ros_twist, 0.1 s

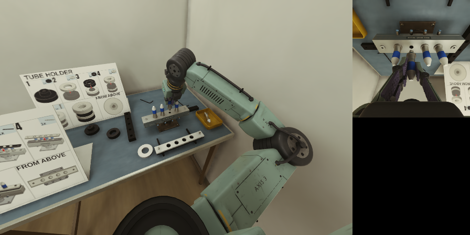R 708 -124 156, 50 7 -87, -13 99 0, 18. Base. Head -16 43. Camera 236 -23 493, 70 -20 -68, -28 -96 0

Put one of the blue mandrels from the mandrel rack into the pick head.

twist: {linear: {x: -0.001, y: 0.001, z: -0.020}, angular: {x: 0.00, y: 0.00, z: 0.00}}
gripper: {position: 0.000}
cmd_vel: {linear: {x: 0.000, y: 0.000}, angular: {z: 0.00}}
head: {pan: 0.00, tilt: 0.00}
